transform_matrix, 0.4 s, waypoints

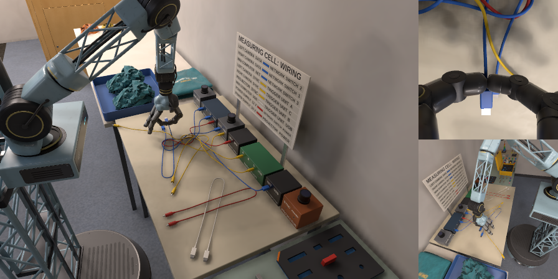R 497 375 58, -3 -1 -100, -99 -10 3, 0, tips 0 -13 157, 30 95 176, 0 8 160, -30 103 173. Base. Camera 413 -843 909, 19 76 -62, 97 -23 1
matrix: 0.102 -0.994 -0.034 0.497 -0.995 -0.102 -0.011 0.375 0.008 0.034 -0.999 0.058; gripper: 0.000; thumb: 0.000 -0.013 0.157; index: 0.030 0.095 0.176; middle: 0.000 0.008 0.160; ring: -0.030 0.103 0.173
base: 0.000 0.000 0.000

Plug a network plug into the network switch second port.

matrix: -0.484 -0.873 -0.064 0.548 -0.874 0.486 -0.013 0.404 0.043 0.050 -0.998 0.085; thumb: 0.000 -0.007 0.154; index: 0.030 0.094 0.176; middle: 0.000 -0.003 0.154; ring: -0.030 0.108 0.171
